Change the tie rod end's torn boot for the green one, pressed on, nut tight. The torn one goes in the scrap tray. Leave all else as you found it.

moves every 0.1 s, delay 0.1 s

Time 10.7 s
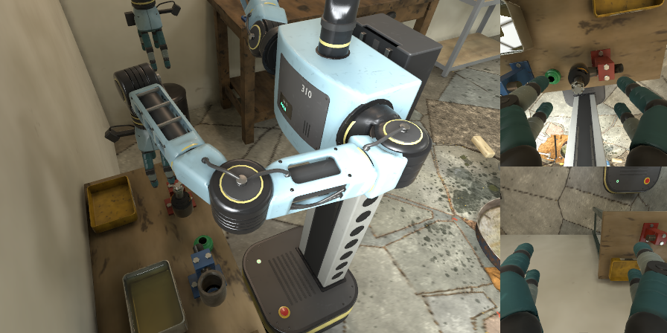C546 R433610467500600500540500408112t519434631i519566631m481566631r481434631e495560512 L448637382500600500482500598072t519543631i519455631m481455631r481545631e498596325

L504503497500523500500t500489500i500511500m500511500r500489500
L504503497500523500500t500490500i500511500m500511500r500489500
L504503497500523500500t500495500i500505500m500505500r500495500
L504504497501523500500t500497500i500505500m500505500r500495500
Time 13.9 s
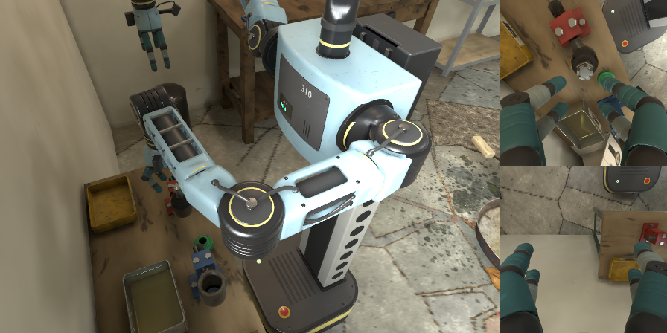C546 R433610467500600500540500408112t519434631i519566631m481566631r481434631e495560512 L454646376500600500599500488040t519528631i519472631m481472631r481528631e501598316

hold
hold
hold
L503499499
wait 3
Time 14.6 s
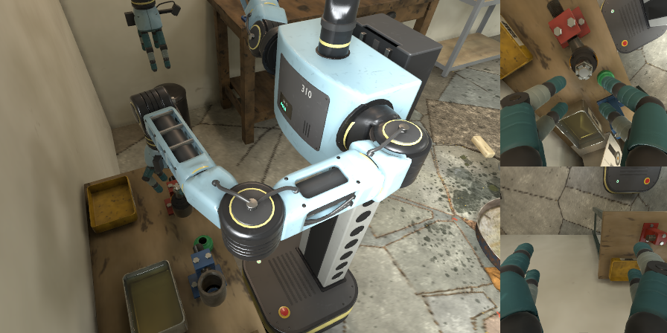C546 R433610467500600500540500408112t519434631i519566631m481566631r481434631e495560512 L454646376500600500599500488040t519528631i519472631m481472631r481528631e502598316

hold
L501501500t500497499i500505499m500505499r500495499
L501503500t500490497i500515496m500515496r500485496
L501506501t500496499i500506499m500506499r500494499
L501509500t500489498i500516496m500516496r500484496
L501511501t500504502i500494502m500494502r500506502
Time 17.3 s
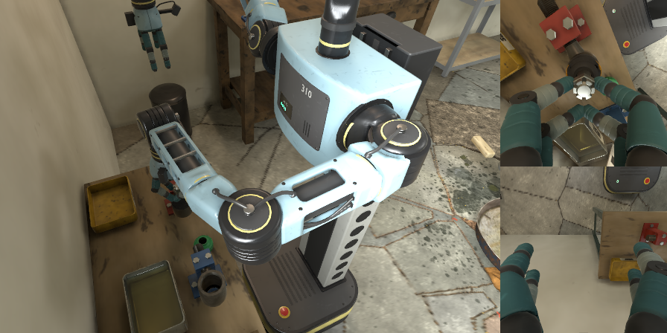C546 R433610467500600500540500408112t519434631i519566631m481566631r481434631e495560512 L454656377500600500599500487018t519517630i519483630m481495626r481505626e502603317

Li500539475m500525483r500475483
Lt499474487i500538476m500524484r500476484
hold
Li500537477m500523484r500477484
Lt500475488i500536478m500522485r500478485
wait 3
Lt499476489i500535479m500521486r500479486
hold
L501499497500498500500
L502499498500495500500
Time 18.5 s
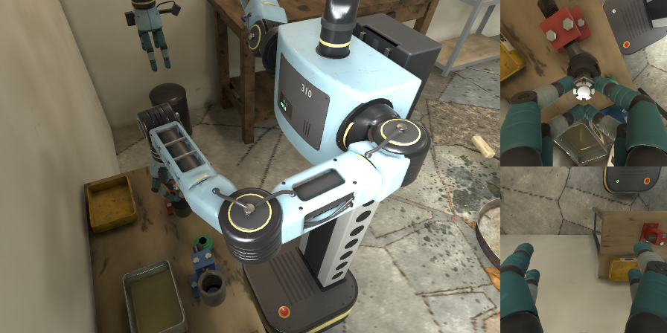C546 R433610467500600500540500408112t519434631i519566631m481566631r481434631e495560512 L454656377500600500599500487018t519517630i519483630m481495626r481505626e502603316

L502499498500491500500
L503499498500487500500
L504498498500482500500
L504498498500478500500t500477490r500479487
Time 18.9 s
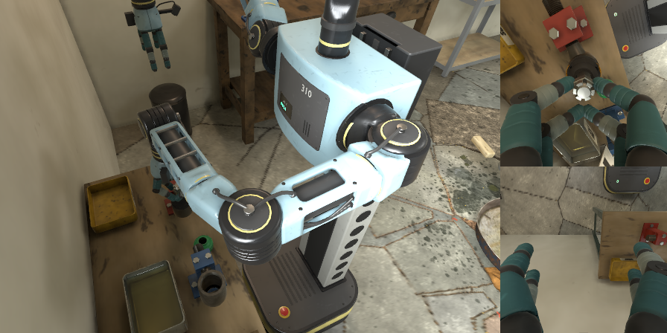C546 R433610467500600500540500408112t519434631i519566631m481566631r481434631e495560512 L455656378500600500600500500017t518516630i519483630m481495626r481505626e502603316

L504498498500476500500t501478490i500534480m500520487r500480487
L505498498500475500500t501480491i500533481m500519488r500481488
L505499497500474500500i500532482m500518489r500482489
L505499497500474500500t500482492i500531483m500517490r500483490
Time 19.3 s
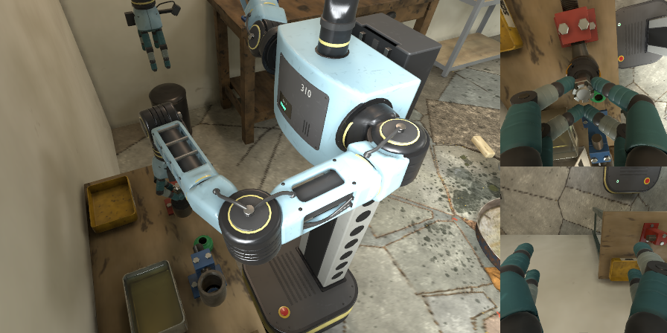C546 R433610467500600500540500408112t519434631i519566631m481566631r481434631e495560512 L455656378500600500597500523016t518515630i519483630m481495626r481505626e502603316

L505498497500474500500t500483493i500530484m500516491
L505498497499474500500r500484491e502505499
L506498498499474500500i500529485m500515491r500485491
L506499498500474500500t500484493
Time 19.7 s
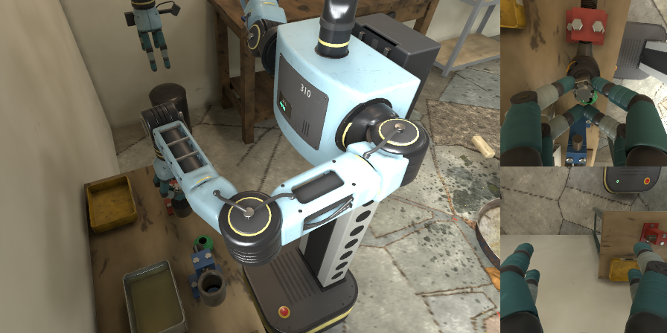C546 R433610467500600500540500408112t519434631i519566631m481566631r481434631e495560512 L456656378501600500587500549016t519515630i519483630m481495626r481505626e502604316

L506499499500474500500t500484494m500514492r500486492
L506499499500474500500i500528485
L506499499500475500500
L506499500500475500500t499485494i500527487m500513493r500487493
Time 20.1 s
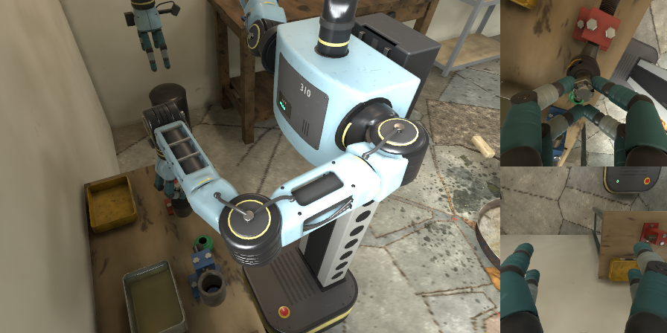C546 R433610467501600500540500408112t519434631i519566631m481566631r481434631e495559512 L457656379501600500567499574016t519515630i519483630m481495626r481505626e502606316

L506499500499475500500t499486494i500526487
L506499501499475500500m500512494r500488494
L506499501499475500500t499486495i500525488
L506499501500475500500
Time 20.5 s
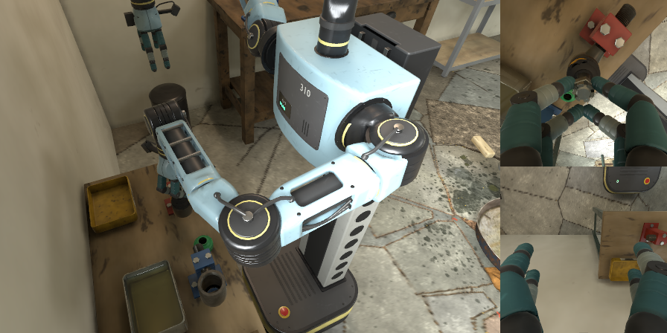C546 R433610467501600500540500408112t519434631i519566631m481566631r481434631e495559512 L457656379500600500548500588016t519515630i519483630m481495627r481506627e502606317

L506499501500475500500t500487495i500524488m500511494r500489494
L506500502500475500500
L506500503500475500500t500488495i501523489m500510495r500490495
L506499503500475500500
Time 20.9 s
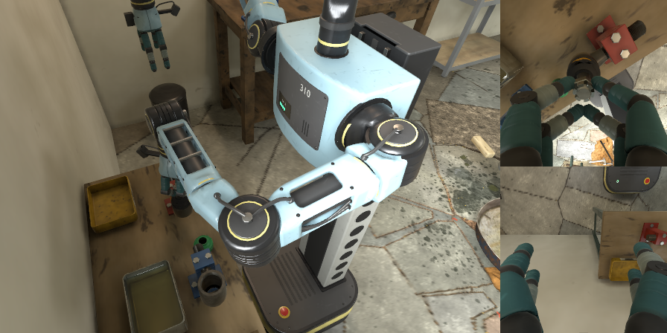C546 R433610466500600500540500408112t519434631i519566631m481566631r481434631e495559512 L458656380500600500518500598016t519516630i519483630m481494627r481506627e502607317

L505499503500475500500
L505499503499475500500
L505499503499475500500
R503499500 L505499504500475500500i501524489
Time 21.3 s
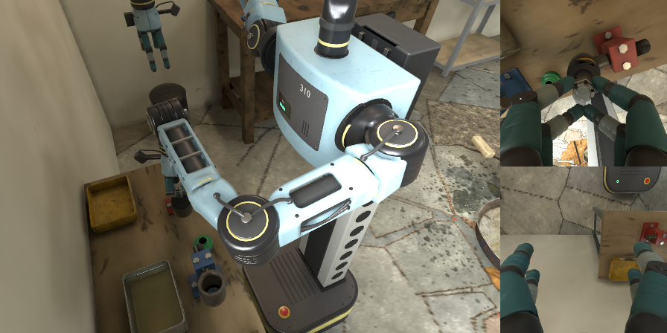C546 R433610466501600500540500408112t519434631i519566631m481566631r481434631e495560512 L458656381500600500494500600016t519516630i519483630m481494627r481506627e502607318

L505499504500477500500
L505500504500480500500
L505500503500484500500i501524488
L504500503500488500500
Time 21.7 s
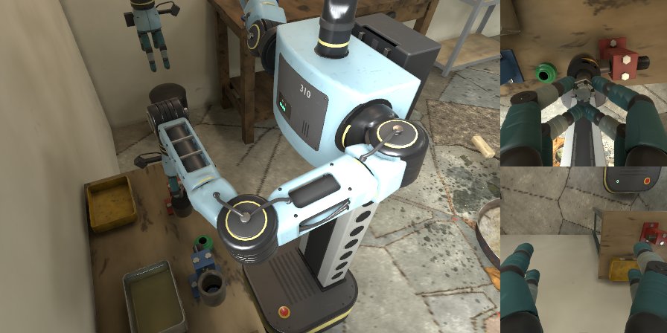C546 R433610466501600500540500408112t519434631i519566631m481566631r481434631e495560512 L458656382500600500467500595016t519516630i519483630m481494627r481506627e502608319

Lt499487495i501525488m500511494r500489494
Li501525488
Li501525488
Li502525488
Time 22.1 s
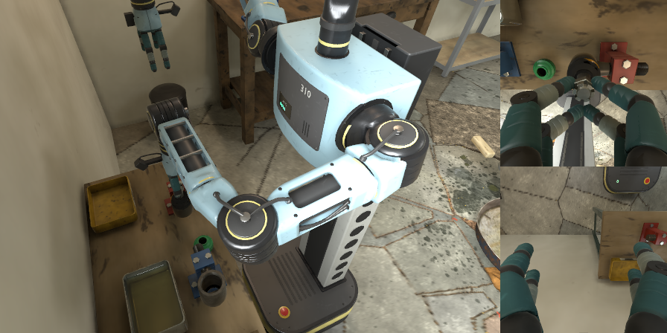C546 R433610466500600500540500408112t519434631i519566631m481566631r481434631e495560512 L458656382500600500462500592016t519516630i519483630m481494627r481506627e501608319

Li502525488
L505499502500500499500i502525488
Li502525487
Li502525487
L505500502500499500500t499488496i502523489m500510495r500490495
L506500503500496500500t499489496i502522489m500509495r500491495
L506499504500493500500i502522490m500508496r500492496
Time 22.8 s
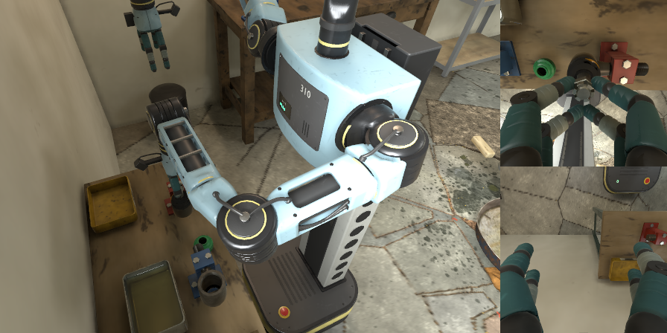C546 R433610466501600500540500408112t519434631i519566631m481566631r481434631e495560512 L457656382500600500461500592016t519516630i519483630m481494627r481506627e501608319

L506499505500489499500t499490497i502521490
L506499505501485499500i502521491m500507497r500493497e500507504
L506499506501480500500i502521491
L505500507500477500500i502520491
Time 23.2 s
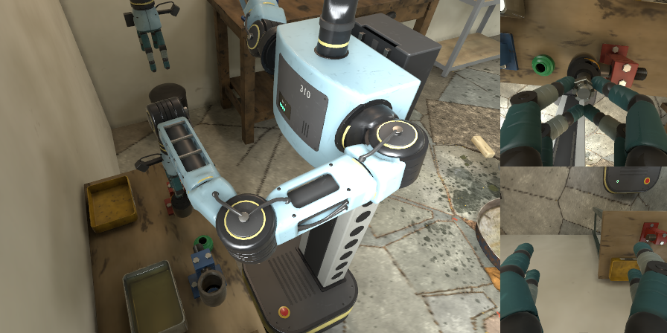C546 R433610466501600500540500408112t519434631i519566631m481566631r481434631e495560512 L457656382500600500451500587017t519516630i519483630m481494627r481506627e501609320

L505500508500475500500i502520491
L504500508500475499500t499490497i502520491
L503499508500475499500t500488495i500519492
L503499508500475500500
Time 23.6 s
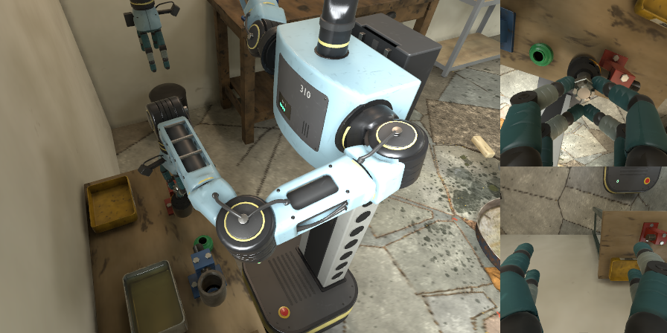C546 R433610466500600500540500408112t519434631i519566631m481566631r481434631e496560512 L457656383500600500427500569017t519516630i519483630m481494627r481506627e501610322

L502499508501475500500
L502499508501474500500
L501499508501474500500
L501499508500474500500
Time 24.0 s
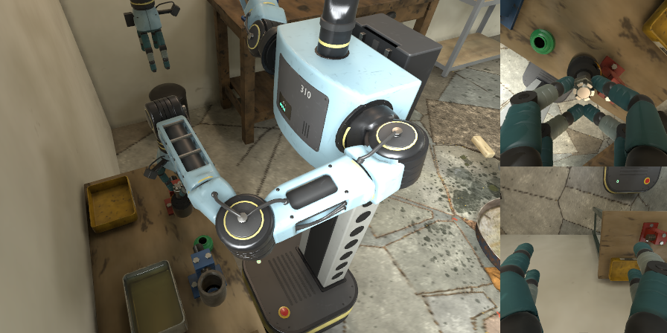C546 R433610466500600500540500408112t519434631i519566631m481566631r481434631e496560512 L456656384500600500411500545017t520516630i519483631m481494627r481506627e501611323

L500499508500475500500
L500498508501475500500
L499499507501475500500
L498499507501474500500
